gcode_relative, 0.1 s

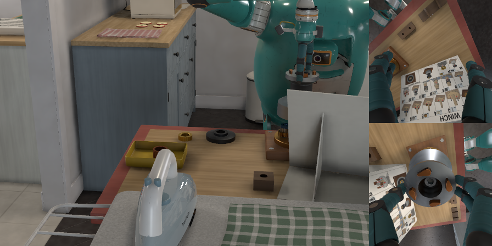R 407 -148 237, 0 0 -100, -93 36 0, 83, tips 0 -52 145, 12 49 147, -12 49 147. L 480 151 303, 0 0 -100, 75 67 0, 126, tips 0 75 145, 12 -74 147, -12 -74 147. Camera 1777 -532 610, -93 4 -35, 4 100 0

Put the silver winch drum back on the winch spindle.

T1 G91 G1 X-0.1 Y0.4 Z-1.8 A0.0 B0.0 C0.0 S68.7
